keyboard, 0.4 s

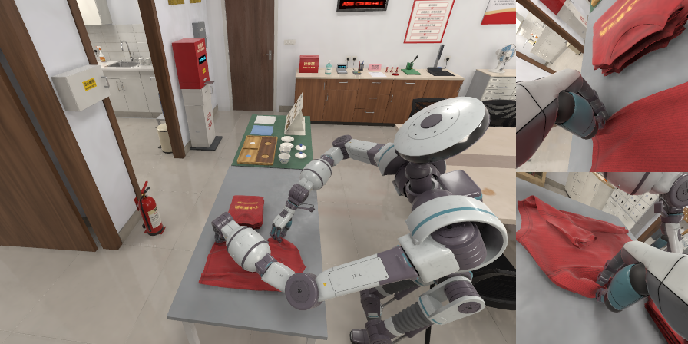R 92 1055 972, -8 99 -7, -79 -11 -61, 0, tips 23 53 151, 32 70 154, 6 67 152. L -222 1055 957, -21 98 -6, 20 -1 -98, 0, tips 18 -58 149, 28 -66 153, 6 -66 152. Base. Camera 1075, -1 55 83, 100 2 0

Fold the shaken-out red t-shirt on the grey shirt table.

R> a1 r10 s5 L> r7 s1 index 0 1 0 middle -1 1 0
